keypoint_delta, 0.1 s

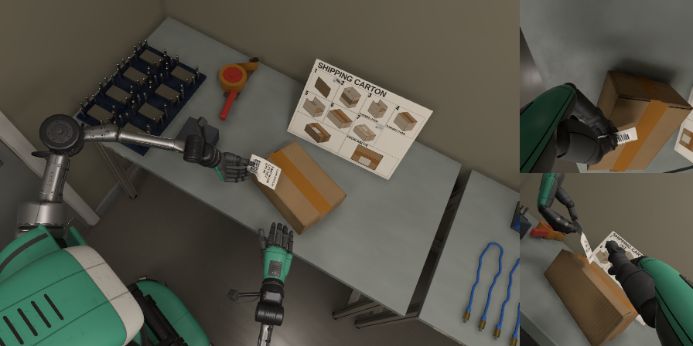R 128 1162 296, 11 78 61, 12 -62 77, 0, tips 55 104 75, 21 110 122, 4 111 124, -13 109 121, -32 103 103. L 57 1122 544, 97 23 7, 23 -97 0, 0, tips 14 -39 124, 21 -49 125, 4 -52 124, -12 -47 121, -28 -49 110. Base. Camera 2122, 7 91 42, 100 -8 0

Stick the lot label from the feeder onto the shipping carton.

R521509507493502499493496505t501500500i500500500r500500500l499501499 L524500511500504470500504471t503489496i500502499m500502499l500500500
